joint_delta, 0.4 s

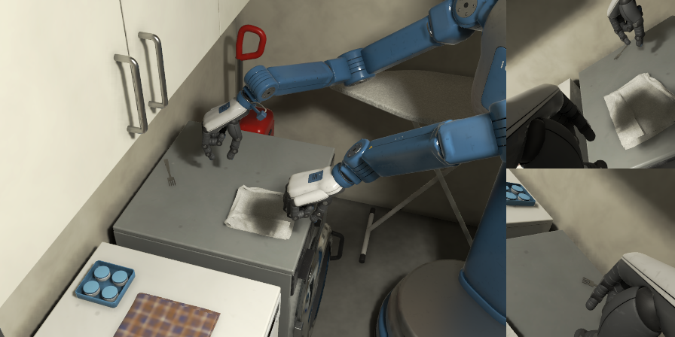R joints 20 45 -12 98 26 -75 39, 766 -523 966, 3 2 -100, 91 -40 2, 19, tips 21 38 177, 21 95 178, 9 62 105, -14 57 94, -30 55 85. L joints 104 7 -132 101 37 -32 99, 688 -148 991, 2 -8 -100, -80 60 -6, 20, tips 22 -37 176, 22 -96 178, 9 -62 105, -14 -57 93, -30 -55 85. Torso joints 525. Camera 1300 740 2044, -35 -68 -64, -89 46 0

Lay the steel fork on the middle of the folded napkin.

R519510496464531517453499t500500500i500499499m499500500r500500500l501500500 L472582546614510362473501t500500500i500500500m500500500r500500500l500500499
